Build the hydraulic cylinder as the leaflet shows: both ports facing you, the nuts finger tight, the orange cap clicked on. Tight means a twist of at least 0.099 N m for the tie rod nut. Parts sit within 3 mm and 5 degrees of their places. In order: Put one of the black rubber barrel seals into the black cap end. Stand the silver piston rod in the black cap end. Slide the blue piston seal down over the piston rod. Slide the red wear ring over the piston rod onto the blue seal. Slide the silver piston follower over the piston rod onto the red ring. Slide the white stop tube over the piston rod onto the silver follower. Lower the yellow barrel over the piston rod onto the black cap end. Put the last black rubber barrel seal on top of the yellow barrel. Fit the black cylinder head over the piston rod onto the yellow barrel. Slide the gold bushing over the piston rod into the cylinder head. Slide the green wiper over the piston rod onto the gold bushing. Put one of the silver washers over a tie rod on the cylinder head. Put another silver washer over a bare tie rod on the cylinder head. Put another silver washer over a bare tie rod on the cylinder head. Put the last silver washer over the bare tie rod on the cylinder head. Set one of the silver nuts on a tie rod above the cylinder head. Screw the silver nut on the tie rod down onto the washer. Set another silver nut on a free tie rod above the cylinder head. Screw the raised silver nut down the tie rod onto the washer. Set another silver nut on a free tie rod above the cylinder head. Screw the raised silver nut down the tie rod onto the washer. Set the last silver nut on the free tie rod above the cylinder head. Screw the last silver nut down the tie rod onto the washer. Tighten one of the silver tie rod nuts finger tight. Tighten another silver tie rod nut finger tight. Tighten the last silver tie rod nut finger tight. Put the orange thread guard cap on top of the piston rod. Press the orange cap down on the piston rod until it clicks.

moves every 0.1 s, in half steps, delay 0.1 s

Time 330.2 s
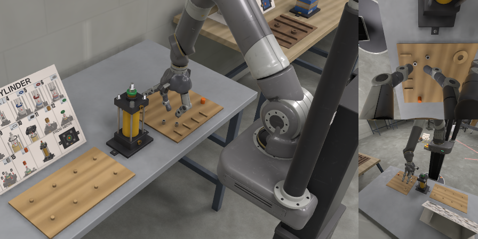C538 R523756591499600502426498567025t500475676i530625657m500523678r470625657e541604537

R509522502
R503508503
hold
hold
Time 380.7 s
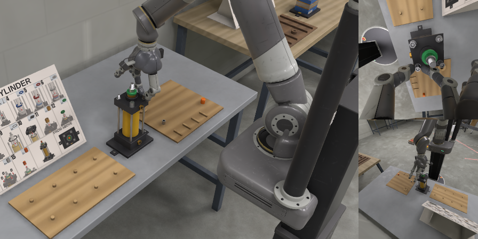C538 R494720567501600501432500573013t500481676i530624657m500517678r470624657e546589510

R502498501500568500500t500499500m500496500
R500500500500602500500m500496500
R502500501499606502500t500504499i500500501m500496499
R503500500499606502500t500509497i500496503m500489495r500496504
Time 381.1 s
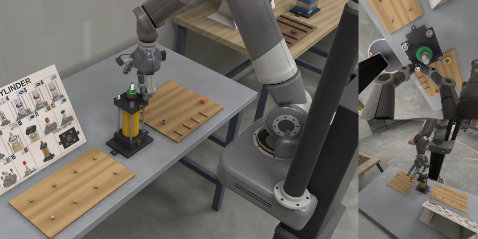C538 R494720567501600500474500596011t500480676i530624657m500515678r470624657e544590507

R503500500500604500500m500489495
R501500498500604500500t500502499i500499500m500497499r500499501e471512469
R501500498500590500500t500498500i500504497m500502501r500502498
R500500500500514500500t500496500m500503500r500503497
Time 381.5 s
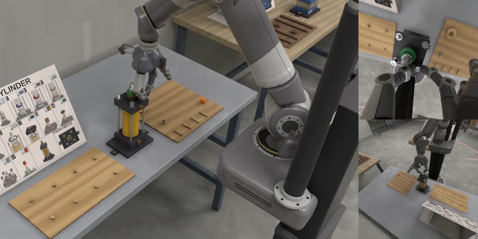C538 R494720567500600499551500586010t500481676i530621659m500514678r470622660e539592502

R500500500500432500500t500495500m500504500
R500500503500398500500
R499498502500394500500t500499500m500504500
R498498499500396500500
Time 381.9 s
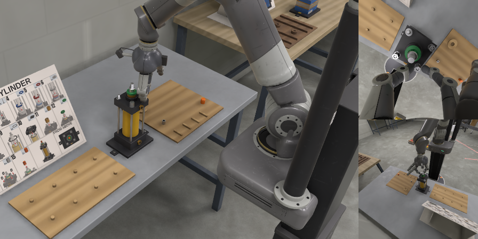C538 R494720567501600500506500600018t500476676i530625656m500518678r470624657e541591504

R498500499500396500500t500504500m500495500
R500500500500394500500t500505500m500495500
R499500502500410500500t500505500m500495500
R500500500500488500500t500505500m500495500
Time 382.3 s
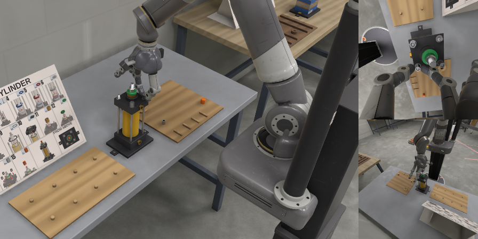C538 R494720567501600501432500573012t500480676i530625656m500516678r470624657e546589510

R500498500500568500500t500500499m500495500
R500500500500600500500t500504499i500499501m500495498r500500501
R502500501500606500500t500509497i500493506m500487494r500495505e476508473
R503500500500606500500t500514494m500480490r500493506
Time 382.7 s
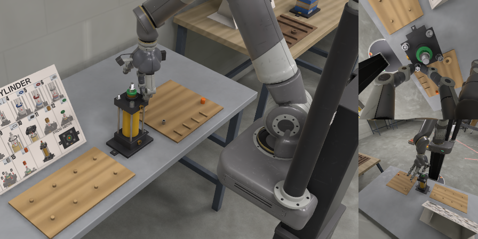C538 R494720567501600500473500596009t500481676i530624657m500514678r470625657e544590508

R501500498500604500500t500511496i500496504m500484493r500495504
R501500498500604500500t500503499i500502498m500495498r500502498
R500500500500590500500t500498500i500505496m500501500r500506494
R500500500500514500500t500496500m500503500
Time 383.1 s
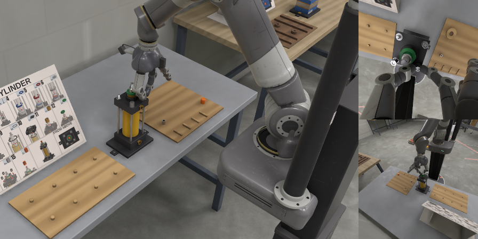C538 R494720567501600499551500586009t500482676i530620661m500514678r470620661e539592502

R500500500500432500500t500496500m500503500r500503498
R500500503500398500500t500495500m500504500r500499501
R499498502500394500500t500499500m500504500r500499501
R498498499500396500500r500501500
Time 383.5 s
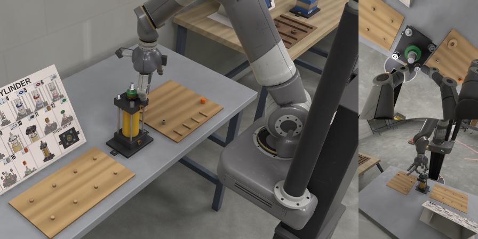C538 R494720568501600500506500600017t500477676i530624657m500518678r470623658e541591504

R498500499500396500500t500504500i500500499m500495500
R500500500500396500500t500505500
R500500500500410500500t500505500m500494500
R500500500500486500500t500505500m500494500
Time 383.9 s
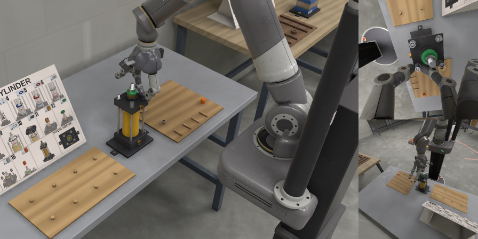C538 R494720567501600501432500573011t500480676i530621661m500515678r470624657e546589510

R502500501500568500500t500502499m500495498e484504482
R502500501500602500500t500507497i500502498m500487494r500498502
R501500498500606500500t500512494i500498501m500480490r500494505
R503500500500606500500t500514494i500495504m500479490r500490508
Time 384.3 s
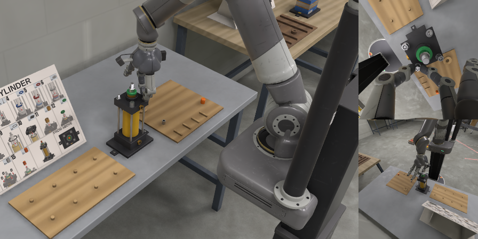C538 R494720567501600500474500596008t500481676i530618663m500513678r470623659e544590508

R501498498500604500500t500510496i500498502m500484493r500494505
R501498498500604500500t500503499i500503498m500495498r500502498
R501498498500598500500t500499500i500506495m500501500r500507494
R500498500500560500500t500498500i500504497m500502500r500506495
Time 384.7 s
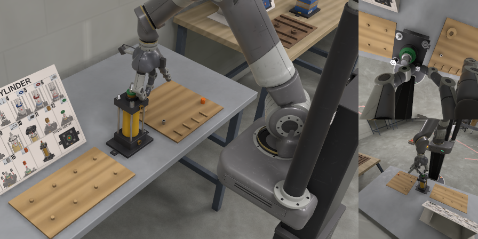C538 R495720567501600499552500585010t500481676i530615665m500514678r470618663e539591502

R499500502500518500500t500497500m500502500
Rt500496500m500503500
hold
Rt500499500i500502498m500503500
Rt500501500i500504496r500501499
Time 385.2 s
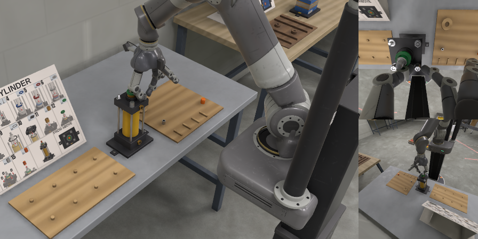C538 R494720567501600499566500575017t500477676i530618663m500518679r470623659e538592500

Rt500501500i500506495
Ri500505496r500502498
Ri500505496
Ri500504496
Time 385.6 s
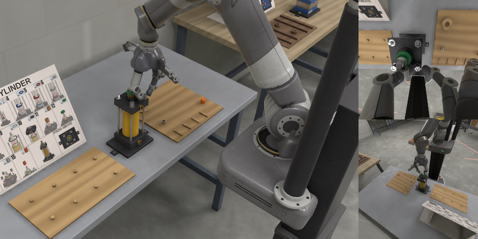C538 R494720567501600499566500576019t500477676i530620661m500520679r470624658e538592500

hold
Ri500503497
Ri500505496
R500500500500494500500
R500500500500466500500i500503497
R499500502500434500500
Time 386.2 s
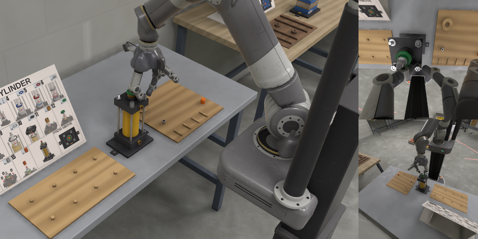C538 R494720567501600499564500577019t500477676i530624658m500520679r470625657e538592501

R499500502500422500500e513494516
R499500502500426500500
R500500500500454500500
hold
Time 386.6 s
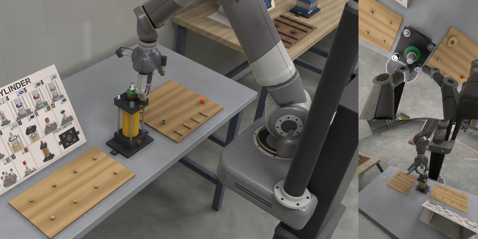C538 R494720567501600500515500599019t500477676i530625657m500520679r470625657e541591504

hold
Rt500504500m500495499
Rt500505500m500494500
Rt500505500m500494500
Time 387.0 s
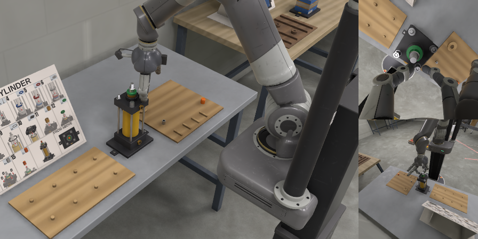C538 R494720567501600500508500600017t500478676i530625657m500519678r470625657e541591505

Rt500501500m500495500
Rt500501500m500499500
Rt500506498i500498502m500491496r500498502
Rt500512495i500493506m500483492r500493506
Rt500515493i500493506m500478489
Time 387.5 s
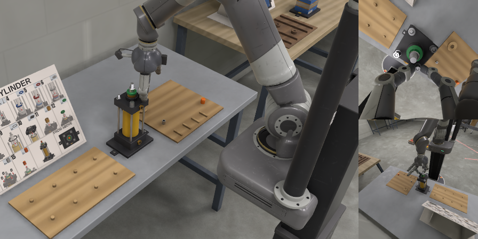C538 R494720567501600500509500600009t500481676i530624657m500514678r470625657e541591505

Ri500492506m500479490r500492506
Rt500514494i500492506r500492506
R500498500500502500500i500492506r500492506
R500498500500516500500i500492505r500492505
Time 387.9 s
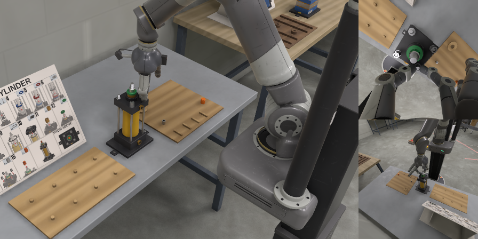C538 R494721567501600500509500600007t500482675i530615665m500513678r470615665e541591505

R500498500500534500500i500492505r500492505
R500498500500540500500i500492505r500492505
R500498500500540500500i500492505r500492505
R502498501500538500500i500493504r500493504
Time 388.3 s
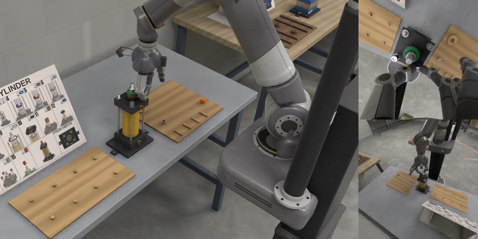C538 R494721567501600500529500596007t500482675i530605671m500513678r470605671e540591503

R500498500502534501500
R500498500502520501500
R502498501500506500500t500510496m500484493
Rt500504499i500501500m500494498r500501500
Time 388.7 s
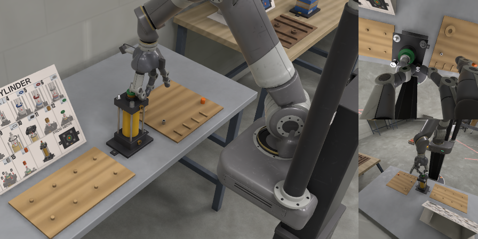C538 R494721567501600500551500586007t500482675i530599675m500513678r470599675e539592501

Rt500499500m500501500
Rt500498500m500502500
Rt500497500m500503500
Rm500503499
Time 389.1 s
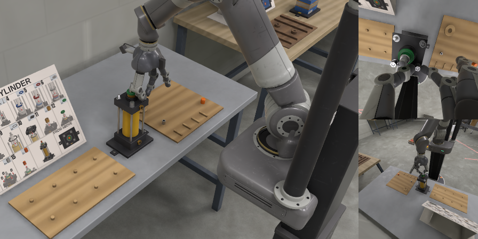C538 R494720567501600500551500586012t500480676i530600675m500515678r470600675e539592501

Rt500498499
Rm500501500
Rt500500499i500508495m500502501r500508495
Rt500501500i500512493r500511493
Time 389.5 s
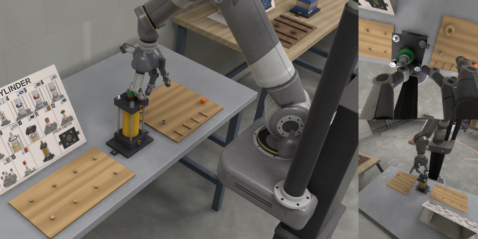C538 R494720568501600500551500586017t500478675i530600675m500518678r470600675e539592501

Rt500500501i500513492m500502500r500512492
Ri500511492r500513491
Ri500507494r500513490
Ri500505496r500510491
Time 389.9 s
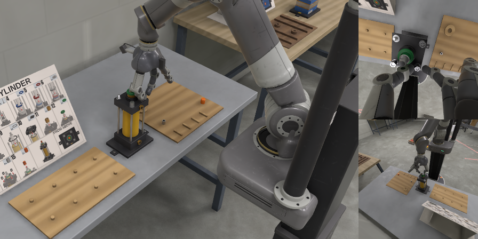C538 R494720568501600500551500586019t500478676i530614666m500520678r470616664e539592501

Ri500507495
R500500500500494500500r500505496
R498500499500464500500i500505496r500503497
R497500500500432500500i500506494r500503497
